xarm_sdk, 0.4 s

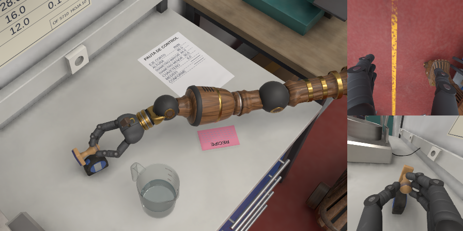R 824 -752 121, 88 -37 -29, -28 -91 32, 22, tips 0 -19 145, 23 10 144, 0 21 147, -23 14 146. L 509 688 203, 0 0 -100, 0 -100 0, 126, tips 0 76 145, 23 -74 147, 0 -74 147, -23 -74 147. Camera 1192 -163 1310, -42 -35 -84, -66 75 2
right.set_servo_cartesian([824.5, -752.1, 121.1, 132.2, -64.5, 28.0])
right.set_gripper_position(148)
right.move_thumb(0.0, -19.2, 145.2)
right.move_index(23.0, 10.3, 144.0)
right.move_middle(0.0, 20.5, 147.2)
right.move_ring(-23.0, 13.9, 145.9)
left.set_servo_cartesian([508.9, 688.0, 203.4, -180.0, 0.0, 0.0])
left.set_gripper_position(850)
left.move_thumb(0.0, 75.7, 144.9)
left.move_index(23.0, -74.1, 146.5)
left.move_middle(0.0, -74.1, 146.5)
left.move_ring(-23.0, -74.1, 146.5)

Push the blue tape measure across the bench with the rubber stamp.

right.set_servo_cartesian([828.8, -747.8, 99.8, 132.1, -63.9, 27.7])
right.set_gripper_position(47)
right.move_thumb(0.0, -5.2, 140.2)
right.move_index(23.0, 9.3, 144.0)
right.move_middle(0.0, 4.4, 141.9)
right.move_ring(-23.0, 8.9, 144.3)
left.set_servo_cartesian([508.4, 687.9, 203.7, -180.0, 0.0, 0.0])
